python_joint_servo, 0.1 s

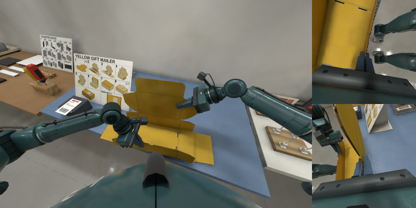R joints 50 55 -54 112 97 -53 -34, 458 -105 185, 20 77 -61, 97 -26 0, 3. L joints 51 43 -73 119 74 -74 -34, 338 67 59, -9 -39 -91, -97 22 0, 3. Torso joints 389. Base. Head 0 45. Camera 110 0 540, 71 0 -71, 0 -100 0
right.servo_j([0.871, 0.960, -0.943, 1.952, 1.697, -0.923, -0.597])
right.gripper.move(0.003)
left.servo_j([0.898, 0.749, -1.271, 2.071, 1.296, -1.288, -0.590])
left.gripper.move(0.003)
torso.move(0.389)
base.move(0.000, 0.000, 0.000)
head.move(-0.001, 0.784)

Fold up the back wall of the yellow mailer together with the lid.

right.servo_j([0.872, 0.959, -0.945, 1.954, 1.695, -0.923, -0.580])
right.gripper.move(0.000)
left.servo_j([0.895, 0.749, -1.271, 2.074, 1.283, -1.281, -0.574])
left.gripper.move(0.000)
head.move(-0.003, 0.784)
